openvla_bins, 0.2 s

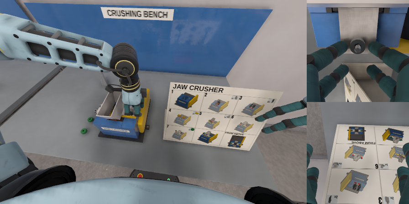R 387 68 293, 0 61 79, -100 -7 5, 112, tips 19 -66 131, 19 66 131, -19 66 131, -19 -66 131. L -71 31 434, 0 61 79, 13 -79 60, 25, tips 19 21 131, 19 -21 131, -19 -21 131, -19 21 131. Camera 545, 0 -61 -79

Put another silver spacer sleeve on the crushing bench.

128 128 128 128 128 128 255 128 128 128 128 128 128 128 128 128 128 128 128 128 129 130 128 128 128 59 128 128 128 128 128 128 128 128 128 128 128 128
